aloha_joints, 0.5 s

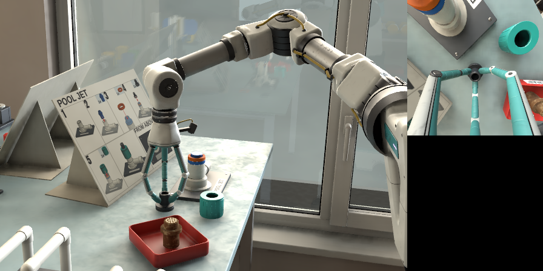R joints -47 124 43 93 -73 71 107, 568 -331 31, 0 0 -100, -18 98 0, 21, tips 0 -16 198, 15 8 199, -15 9 199. Torso joints 219. Base. Camera 334 989 638, 10 -94 -31, -99 -11 2
[-0.827, 2.157, 0.754, 1.629, -1.276, 1.245, 1.862, 0.12, 0.000, -0.016, 0.198, 0.015, 0.008, 0.199, -0.015, 0.009, 0.199, 0.219, 0.000, 0.000, 0.000]

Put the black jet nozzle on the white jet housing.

[-0.770, 2.156, 0.759, 1.631, -1.251, 1.301, 1.856, 0.03, 0.000, -0.004, 0.194, -0.004, -0.002, 0.191, 0.004, -0.002, 0.191, 0.219, 0.000, 0.000, 0.000]
